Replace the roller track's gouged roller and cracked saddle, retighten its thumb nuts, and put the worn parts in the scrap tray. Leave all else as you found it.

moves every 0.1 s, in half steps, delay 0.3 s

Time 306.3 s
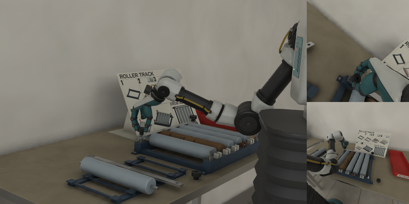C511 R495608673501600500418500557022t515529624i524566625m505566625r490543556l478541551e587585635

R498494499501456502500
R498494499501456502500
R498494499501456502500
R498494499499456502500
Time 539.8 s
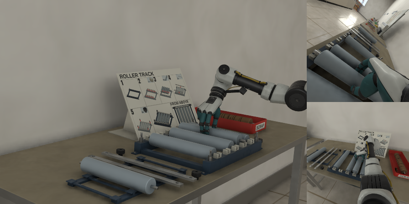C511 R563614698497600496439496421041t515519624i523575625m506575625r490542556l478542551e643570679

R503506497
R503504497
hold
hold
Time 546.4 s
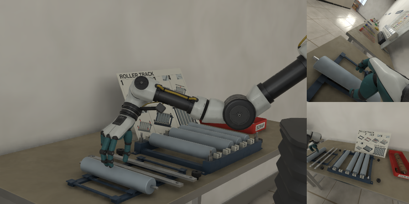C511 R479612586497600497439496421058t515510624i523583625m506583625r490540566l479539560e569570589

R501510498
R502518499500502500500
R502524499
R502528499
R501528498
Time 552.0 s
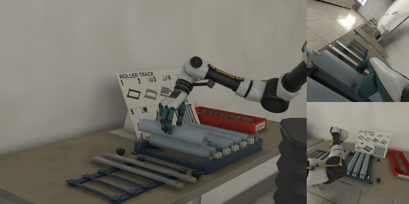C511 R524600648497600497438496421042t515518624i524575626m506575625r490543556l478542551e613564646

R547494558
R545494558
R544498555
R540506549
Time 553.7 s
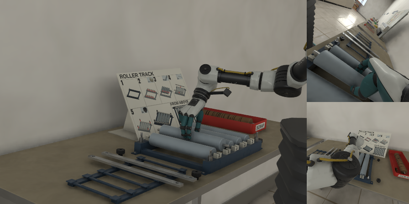C511 R543612673497600497438496421042t515518624i524575626m506575625r490543556l478542551e624554655

R502506493
R503508495
R503508495
R503508497
R503506497
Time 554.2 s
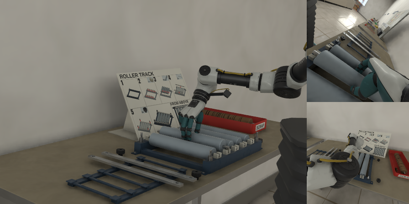C511 R543613673497600496439496421042t515518624i524575626m506575625r490543556l478542551e623554654

R501508498
R501506498
R501506496
R501506496
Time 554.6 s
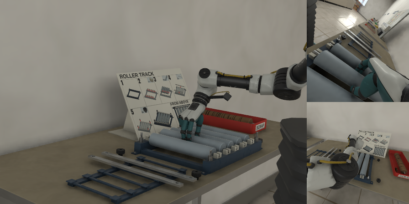C511 R543616673497600496439495421042t515518624i524575626m506575625r490543556l478542551e623556654

hold
hold
R498502494t503534490i498482496m499484495
R498500494t501517497i499492499m500492498
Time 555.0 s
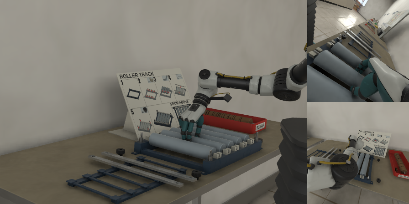C511 R543617673496600496439495421041t515518624i524575626m506574625r490543556l478542551e622556653

R498496494t500499500i500501500m500501500
R499494496t500498500i500503500m500503500
R499490496t500496500i500505500m500505500
R501476496t500496500i500505500m500506500r500498502l500499502
R501460496i500501500m500507500r500499503l501498503
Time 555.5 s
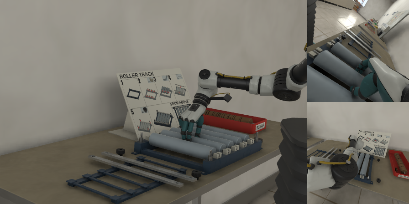C511 R543617673496600496439494421043t516516625i523575626m507575625r490543556l478542551e622556653

R501448498t500500499m500503500r500498507l501498506
R501448498t500502500m500499500l500500504
R502464499r500500504l500500503
Rr500500502l500500502
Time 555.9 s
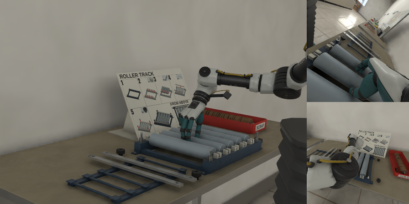C511 R543613672497600496439495421053t515512625i524580626m507581625r490542558l478541553e624554654

Rm500499500r500500502
hold
Rl500500501
R495490489502500499500t499505500i500495500m500495500r500499501l501499501
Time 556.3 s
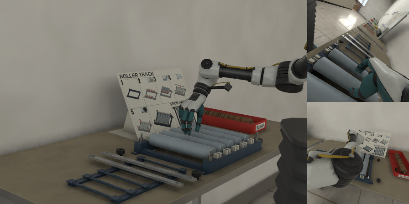C511 R543607673497600497439496421050t516514625i523579626m507580625r490541564l478540558e625550657

R484480477503500497500
R468472457505500497500t500505500m500496500
R454470438505500497500t501508499i500495499m500496499r500500499
R444478424t500501500i500499500m500499500r501500500
R441490419501500498500
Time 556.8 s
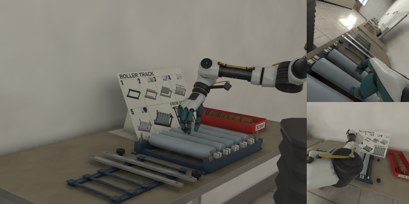C511 R542606671498600497439497421043t515517625i523575626m507576625r490540566l479539559e625550657

R438498415r500500501
R437500413
R438502415
R438502417
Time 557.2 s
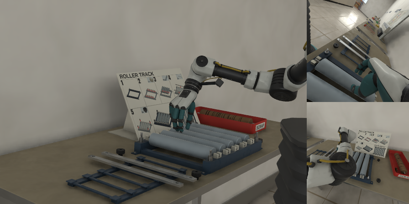C511 R532602659500600500439500421037t515521625i523573626m507573625r491540566l479539559e618558651

R438502417
R436500416
R438504417
R444510424
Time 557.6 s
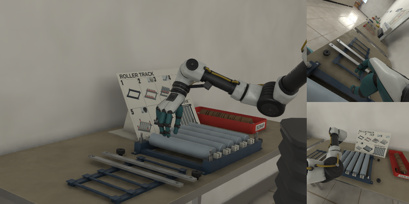C511 R520603643500600500439500421038t515520625i523573626m507574625r490540566l479539559e606569639

R454530436
R464556450
R474568464
R483562476
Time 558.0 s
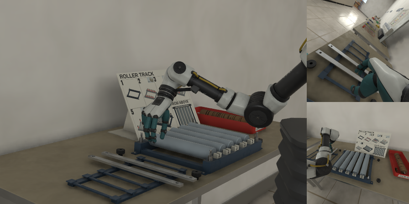C511 R508604628500600499439500421038t515520625i523573626m507574625r490540566l479539559e593575624

R490540484502498501500
hold
hold
hold
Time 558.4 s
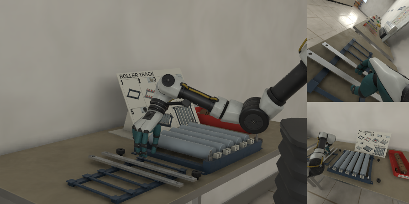C511 R502616620501600499439500421038t515520625i523573626m507574625r490540566l479539559e587577614

hold
hold
R502502499
R502506499
R502512499
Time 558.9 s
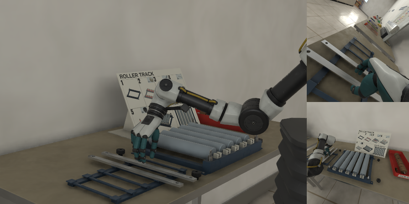C511 R501619620500600500440500420038t515520625i523573626m507574625r490540566l479539559e587578613

R501516498
R501518498
R501518498
R500514500
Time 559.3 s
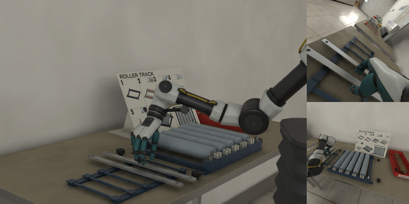C511 R501621620500600500440500420038t515520625i523573626m507574625r490540566l479539559e587578613

R500510500
hold
R501498498
hold
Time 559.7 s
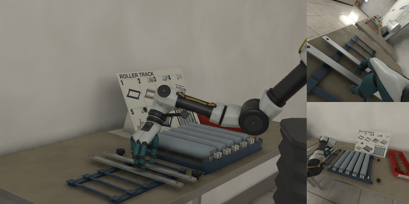C511 R501625620500600500440500420038t515520625i523573626m507574625r490540566l479539559e587578612

hold
Rt500506500i500494500m500495500
hold
Rt500506500i500494500m500495500
Rt500506500i500494500m500495500
Rt500505500i500494500m500495500
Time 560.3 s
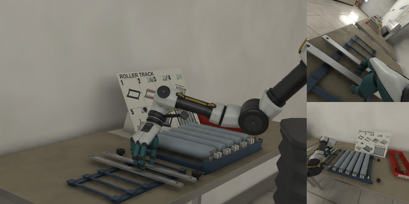C511 R501625620500600500440500420036t515521625i523572626m507573625r490540566l479539559e587578612

Rt500505500i500494500m500495500
Rt500505500i500494500m500495500
Rt500501499i500499499m500495500
Rt500503499i500496499m500499500
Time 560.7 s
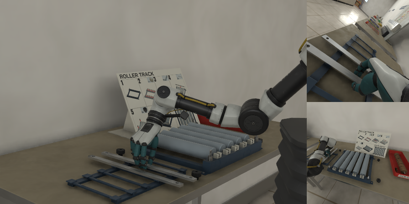C511 R501625620500600500440500420021t515529625i524564626m507565625r490540566l479539559e587578612

Rt501516495i499491497m499495497r500500498l500500499
Rt503529489i498485495m499489494r500500497l500500498
Rt504537483i496481492m499485492r500500497l501500497
Rr500500497
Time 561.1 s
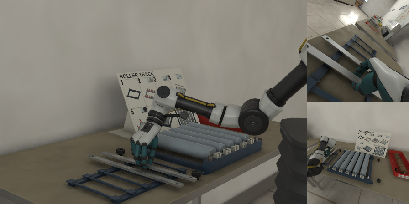C511 R501625620500600500440500420017t515529625i524561626m507562626r490540566l479539559e587578612

Rt504534484r500500497l501500497
R501490498m499485493r500500497
R501478498r500500497l500500498
R501462498r500500497l500500498
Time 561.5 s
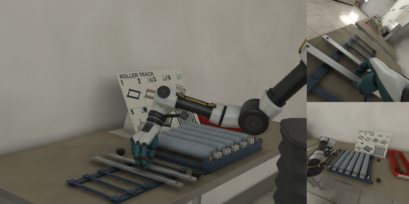C511 R501625620500600500440500420014t514532624i522561626m506561625r490540563l480539556e587578612

R501446498
R501436498
R501432498i498480492r500501498l500501499
R502432499
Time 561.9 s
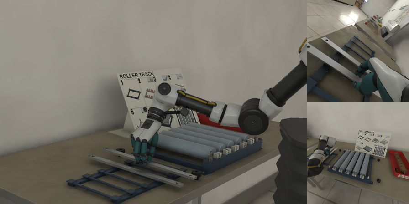C511 R501621620500600500440500420013t514532624i522561626m506561625r490540559l479539553e587578613

R502436499
R502442506500502500500r500501499l500501499
R506452513498508501500
R511464524498516501500
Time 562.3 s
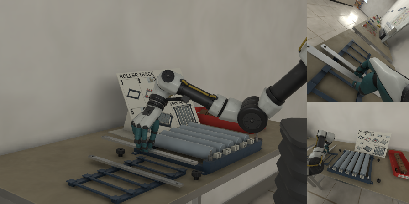C511 R501609620500600501440501420013t514532624i523561626m506561625r490540557l479540552e586577615

R515476533500524500500t505534485r499501499l500501499
R517484539500528500500
R518488543500528500500
R520492542500528500500
